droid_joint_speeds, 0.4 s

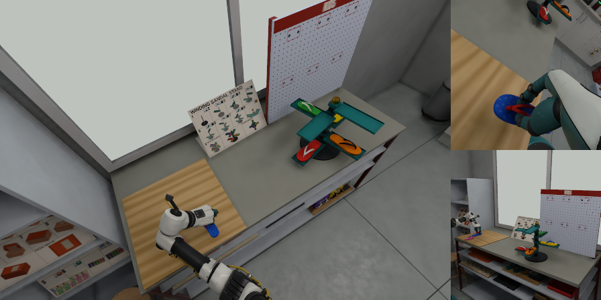R joints 27 5 66 -31 -106 113, 459 -378 116, 6 -2 -100, -49 -87 -1, 18, tips 15 29 124, 24 52 125, 7 71 125, -10 41 57, -21 41 51. Torso joints 460. Base. Camera 122 -198 1025, 39 -47 -79, -85 -51 -12

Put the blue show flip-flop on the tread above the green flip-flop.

[0.01, 0.00, -0.01, -0.01, -0.02, -0.01, 1.00, -0.002, -0.005, 0.002, 0.000, -0.004, 0.001, 0.000, 0.003, 0.000, -0.001, 0.006, -0.004, 0.000, 0.000, 0.000, 0.000, 0.000, 0.000, 0.000]
